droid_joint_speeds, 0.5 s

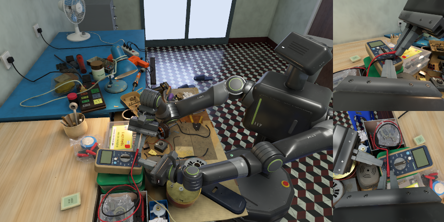R joints 54 45 91 49 -112 -18, 637 -382 843, 50 8 -86, 51 -84 22, 8. L joints 85 -22 13 84 -43 94, 661 -339 818, 20 -97 -16, -98 -18 -12, 0. Torso joints 410. Camera 1006 46 1496, -61 -47 -64, -62 78 1

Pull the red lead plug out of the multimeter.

[0.05, 0.01, -0.01, 0.01, -0.04, 0.01, 1.00, 0.00, 0.00, 0.00, 0.00, 0.00, 0.00, 1.00, 0.000]
